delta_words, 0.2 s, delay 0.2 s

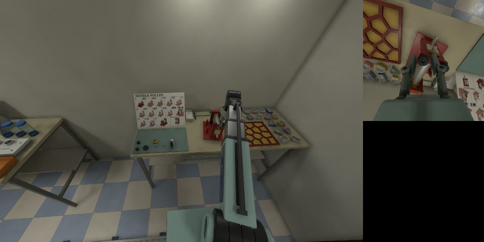R 302 617 613, 0 100 0, -94 0 -34, 35. Base. Camera 791, 0 69 72, 100 0 0

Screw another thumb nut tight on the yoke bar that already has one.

R right 0 close 22
